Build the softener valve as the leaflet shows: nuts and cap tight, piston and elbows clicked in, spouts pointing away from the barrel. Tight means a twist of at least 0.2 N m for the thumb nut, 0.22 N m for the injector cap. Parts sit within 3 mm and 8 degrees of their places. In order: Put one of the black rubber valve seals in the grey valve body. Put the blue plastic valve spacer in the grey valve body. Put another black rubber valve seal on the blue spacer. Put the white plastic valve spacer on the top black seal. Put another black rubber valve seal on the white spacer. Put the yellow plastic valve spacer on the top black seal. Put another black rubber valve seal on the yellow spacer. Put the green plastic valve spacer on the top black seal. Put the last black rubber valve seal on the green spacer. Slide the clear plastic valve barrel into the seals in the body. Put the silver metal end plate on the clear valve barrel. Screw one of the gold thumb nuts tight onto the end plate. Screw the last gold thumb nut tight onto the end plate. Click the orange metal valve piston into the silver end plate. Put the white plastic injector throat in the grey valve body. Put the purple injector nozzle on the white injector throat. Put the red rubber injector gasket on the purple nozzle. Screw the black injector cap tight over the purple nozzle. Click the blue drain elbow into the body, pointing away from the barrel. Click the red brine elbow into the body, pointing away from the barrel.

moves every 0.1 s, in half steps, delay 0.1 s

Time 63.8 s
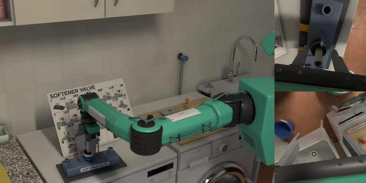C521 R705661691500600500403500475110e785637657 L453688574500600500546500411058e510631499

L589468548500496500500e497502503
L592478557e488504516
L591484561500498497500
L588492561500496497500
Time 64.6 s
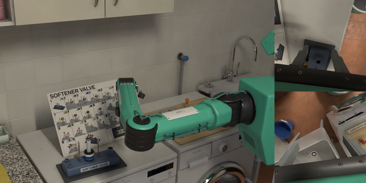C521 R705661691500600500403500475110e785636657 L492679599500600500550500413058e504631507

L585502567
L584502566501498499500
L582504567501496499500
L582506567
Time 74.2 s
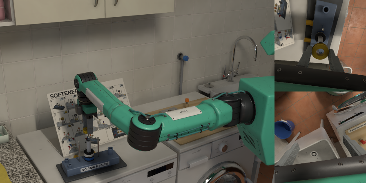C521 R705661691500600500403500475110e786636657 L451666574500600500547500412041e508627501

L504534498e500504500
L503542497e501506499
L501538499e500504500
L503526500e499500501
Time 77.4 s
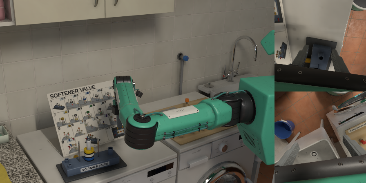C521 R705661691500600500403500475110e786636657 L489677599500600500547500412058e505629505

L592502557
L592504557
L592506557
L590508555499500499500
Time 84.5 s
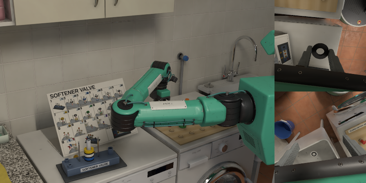C521 R705661691500600500403500475110e786636657 L526668622501600500547500412041e491631537

L409486439e527504419
L409488439501500501500e531500428
L409490439e530500435
L411492440e527502446
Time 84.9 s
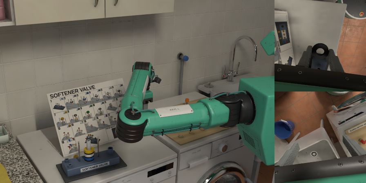C521 R705661691500600500403500475110e786636657 L505665609501600500547500412041e498631518

L411492440e525500455
L409492439e522502461
L409496439
L409498439e519484474
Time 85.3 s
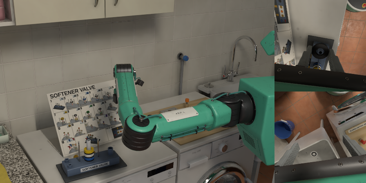C521 R705661691500600500403500475110e786636657 L485663596501600500547500412041e504631507

L408500440e517476475
L410504442e512482484
L414508443500500503500e508496488
L421510447
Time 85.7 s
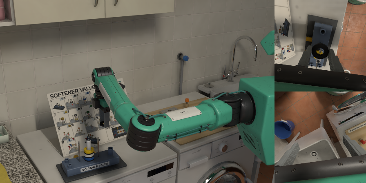C521 R705661691500600500403500475110e786636657 L465664583501600500547500412041e508628502

L440510462
L465508476
L485502489
hold
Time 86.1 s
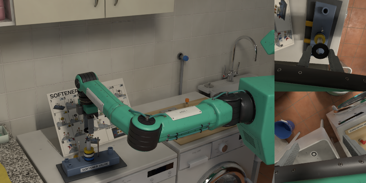C521 R705661691500600500403500475110e786636657 L451666574500600500547500412041e508627501

hold
L503498500
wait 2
L504498501
L507496501
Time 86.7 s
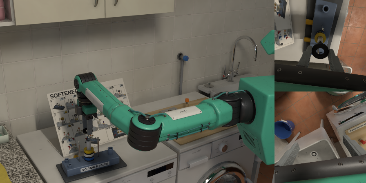C521 R705661691500600500403500475110e786636657 L451667574500600500547500412041e508627501

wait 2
L501498499
hold
L501502499
L501512499
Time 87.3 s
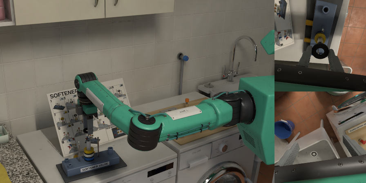C521 R705661691500600500403500475110e786636657 L451667574500600500547500412041e508627501

L501526499
L501540499
L501544499
L504534498e500506500
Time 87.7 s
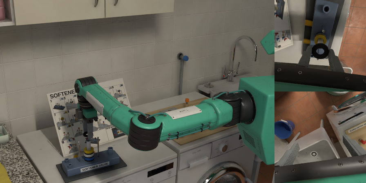C521 R705661691500600500403500475110e786636657 L451672574500600500547500411041e508627500

L504522498e500506500
L501514499e499504501
L501508499
hold
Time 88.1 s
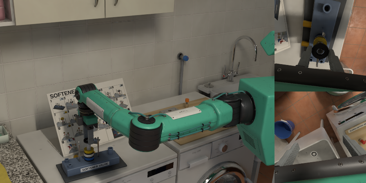C521 R705661691500600500403500475110e785636657 L451678574500600500546500411041e509628500

hold
hold
hold
L501506499
L501516499
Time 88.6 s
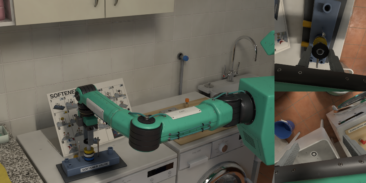C521 R705661691500600500403500475110e786636657 L451679574500600500546500411041e509628500

L503528500
L503534500
L501528499
L501516499500500500517
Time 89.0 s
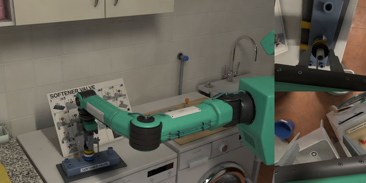C521 R705661691500600500403500475110e786636657 L451685574500600500546500411041e509628500

L501506499
hold
hold
L504496498
L507484498
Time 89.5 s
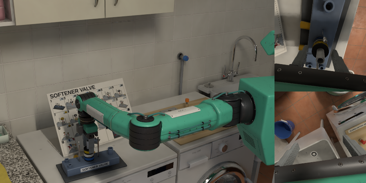C521 R705661691500600500403500475110e786636657 L451688574500600500546500411058e509627500

L514472499
L540462509e508506488
Re499504501 L568460524
L582468537
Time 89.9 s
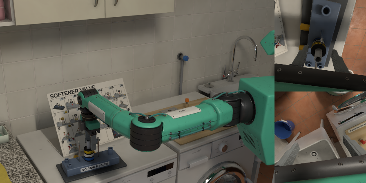C521 R705661691500600500403500475110e786636657 L455683575500600500546500411058e510628499

L589478551
L588486561
L585494564
L585498567e475508534
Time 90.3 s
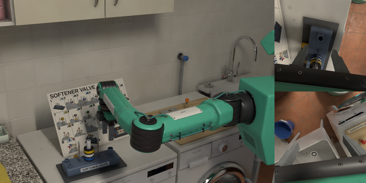C521 R705661691500600500403500475110e785637657 L473678586499600500547500411058e509627499

L585500567
L582504567
L581506569
L580508570
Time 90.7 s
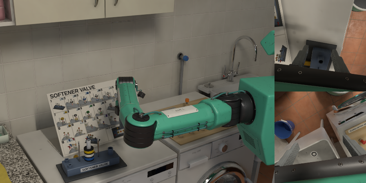C521 R705661691500600500403500475110e785637657 L491679601499600500547500412058e503628508

L580508570
L578510569
L577512570
L577514570
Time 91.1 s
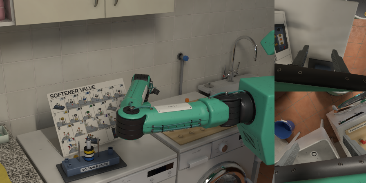C521 R705661691500600500403500475110e785637657 L509681617499600500547500412058e496630524

L577514570
L577514570
L575516572
L574518570e493516615
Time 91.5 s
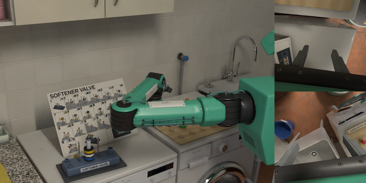C521 R705661691500600500403500475110e785637657 L525684633500600500547500411058e490633546

L574520570e501510617
L575520572500500500500e507518617
L574522570e515518617
L575526569e522522612
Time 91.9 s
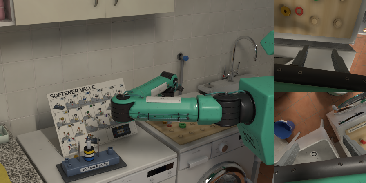C521 R705661691500600500403500475110e785637657 L540689647499600500547500412058e489637571

L574526567e529522608
L569528563
L562528557
L547522540
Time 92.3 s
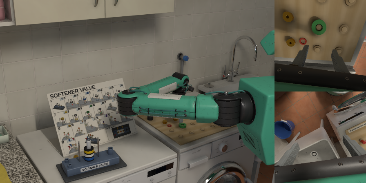C521 R705661691500600500403500475110e785637657 L558695664500600500547500412058e495641594

L529514524
L513506509
hold
hold
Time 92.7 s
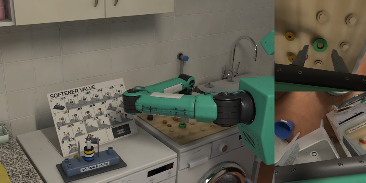C521 R705661691500600500403500475110e786637657 L565699670499600500547500412058e500644604

hold
hold
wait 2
L497498497
hold
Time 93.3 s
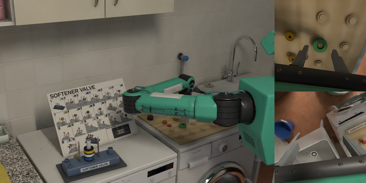C521 R705661691500600500403500475110e786637657 L565699670500600500547500412058e500644604

hold
hold
L501508499
L501520499
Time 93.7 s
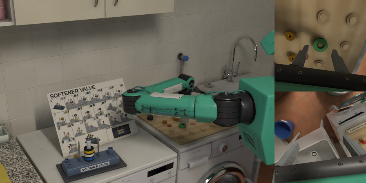C521 R705661691500600500403500475110e786637657 L565699670500600500547500412058e499644603

L501530499
L500534497
L500528497
L499518499
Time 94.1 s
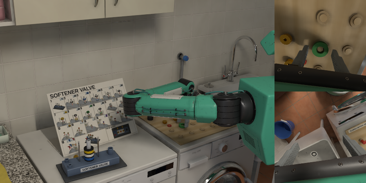C521 R705661691500600500403500475110e786637657 L565706670500600500547500412058e500647603

hold
hold
L501498499500500500471
hold
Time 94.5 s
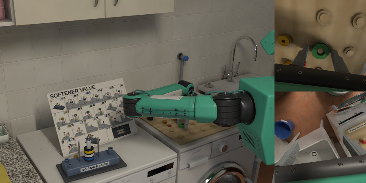C521 R705661691500600500403500475110e786637657 L565708670500600500547500412054e500648603

hold
hold
L500496497
L498484496
L495468493
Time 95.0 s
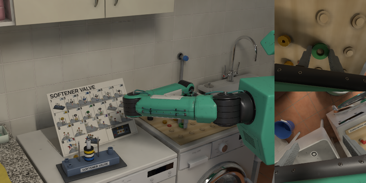C521 R705661691500600500403500475110e786637657 L565707670500600500547500412041e500648603

L481446480
L460430464
L444428449
L434434442e468462419
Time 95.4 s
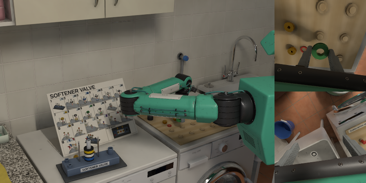C521 R705661691500600500403500475110e786637657 L559695665500600500547500412041e497643598

L428444437
L425452434
L425456431
L423460433
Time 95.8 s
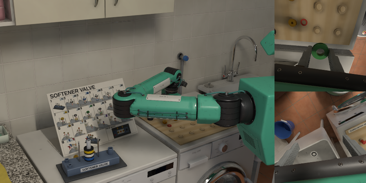C521 R705661691500600500403500475110e786637657 L545685653500600500547500411041e490636577

L422464431
L422466431500500500500
L420468430
L420470430
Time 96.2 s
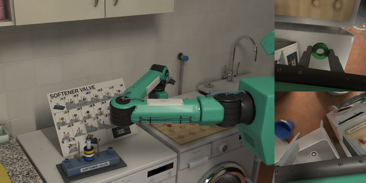C521 R705661691500600500403500475110e785637657 L526676637500600501546500411041e489633554

L419472429
L420474430
L419478429
L419480429e524498427
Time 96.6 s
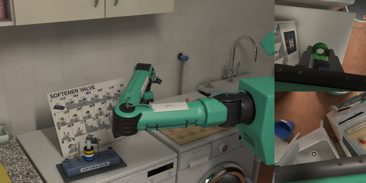C521 R705661691500600500403500475110e785637657 L510671624500600500547500411041e493631532

L419480429e527500432
L419482429e526504439
L419484429
L418486430
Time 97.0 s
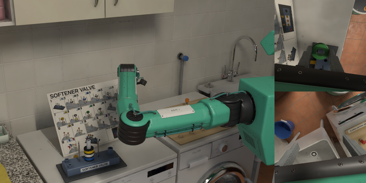C521 R705661691500600500403500475110e785637657 L489666606500600500547500411041e499631516

L416488429
L417490427
L417494427e520502467
L419498429e515504478
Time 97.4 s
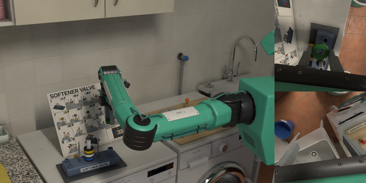C521 R705661691500600500403500475110e785637657 L473664592501600500547500412041e504630506

L422504431e513504480
L429506438
L447506454
L468506470500500503500
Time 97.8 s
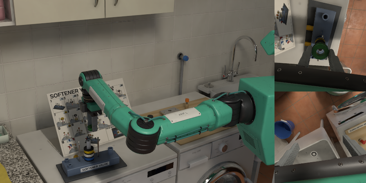C521 R705661691500600500403500475110e785637657 L454665576501600500547499412041e507631502

L487502488
L498500496
hold
hold
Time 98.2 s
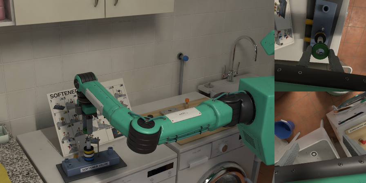C521 R705661691500600500403500475110e785637657 L451666574500600500547500411041e508630501

L503496500
hold
L504496501
L506496500
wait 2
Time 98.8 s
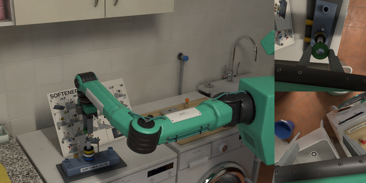C521 R705661691500600500403500475110e785637657 L451666574500600500547500412041e508630501

hold
L503508500
L503520500
L503534500
L503544500
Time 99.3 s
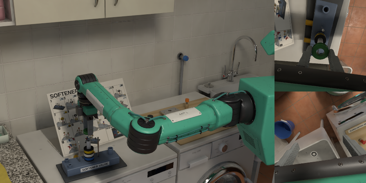C521 R705661691500600500403500475110e785637657 L451668574500600500547500412041e508630501

L503538497e501510496
L503526497e503510497
L501516499
L501510499
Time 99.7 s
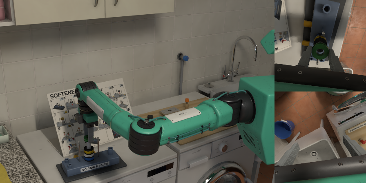C521 R705661691500600500403500475110e785636657 L451677574500600500546500411041e509631500

L501504499
hold
hold
hold
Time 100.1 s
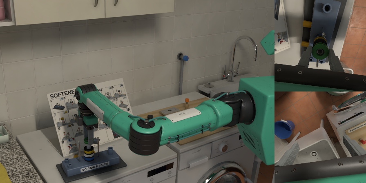C521 R705661691500600500403500475110e785637657 L451679574500600500546500411041e509631500

hold
hold
L501498499
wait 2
L501512499
L501528499
L503532497
L504526498501500499517
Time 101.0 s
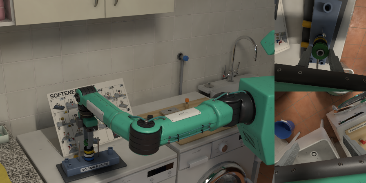C521 R705661691500600500403500475110e785637657 L451682574500600500546500411041e509631500

L503512500
hold
hold
L503494497
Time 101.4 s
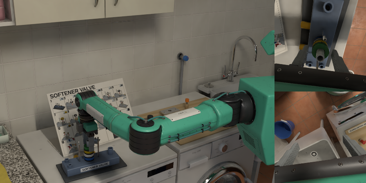C521 R705661691500600500403500475110e785637657 L451686574500600500546500411058e509631500

L504482498
L510468504
L533456520e500504500
L561448537e499506501
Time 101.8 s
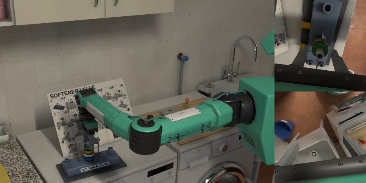C521 R705661691500600500403500475110e785637657 L452683574500600500547500411058e509630500

L580456549e495502509
L590468555e491498513
L593480558e488500516
L593486558e484500523
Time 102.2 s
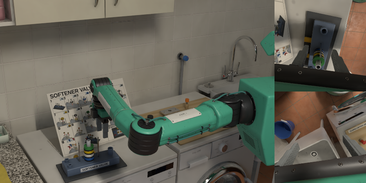C521 R705661691500600500403500475110e785637657 L465674583500600500547500411058e508631501

L598494559e480500531
L598496559e476500538
L595498559e472502545
L595500559e470502554
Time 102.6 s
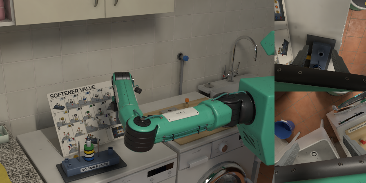C521 R705661691500600500403500475110e785637657 L485672596500600500547500412058e504631506

L595504559e469498564
L595506559500500500500e465500571
L593506558
L593506558
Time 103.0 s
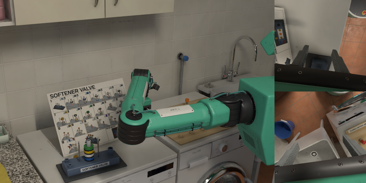C521 R705661691500600500403500475110e785637657 L509673611499600500547500412058e497631519

L595510559
L593510558
L592510557
L593512558
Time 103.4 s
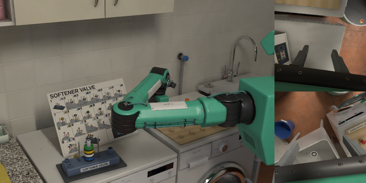C521 R705661691500600500403500475110e785637657 L529675625499600500547501412058e491632540

L593514558e492506628
L593514558e502504629
L592514557e513504631
L592516557499500499500
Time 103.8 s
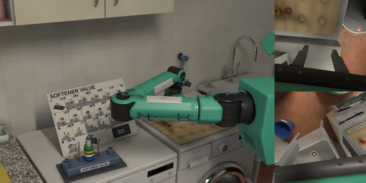C521 R705661691500600500403500475110e785637657 L550678638499600500547501412058e489633567

L590518558
L590520558
L590520558
L590520558
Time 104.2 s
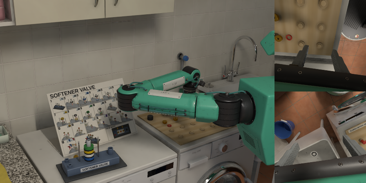C521 R705661691500600500403500475110e785637657 L567682649500600499547499412058e495636596

L590522558e560510606
L592522557
L589524557
L589526557
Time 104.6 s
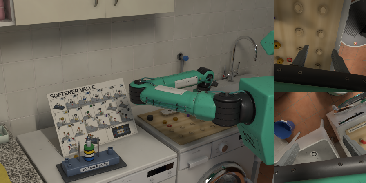C521 R705661691500600500403500475110e785637657 L587687663500600499547499412058e508638619

L588528558
L586530557
L583532554
L574532549
